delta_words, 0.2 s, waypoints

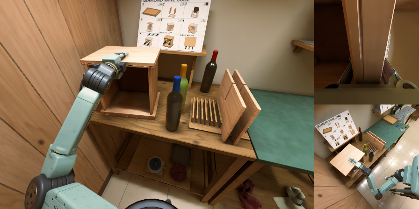R -164 184 593, 12 0 99, 0 -100 0, 22. Base. Camera 507, 0 63 78, 100 0 0

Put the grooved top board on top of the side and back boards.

R right 2 down 6 near 2 tipaway 1 close 22 B500500500
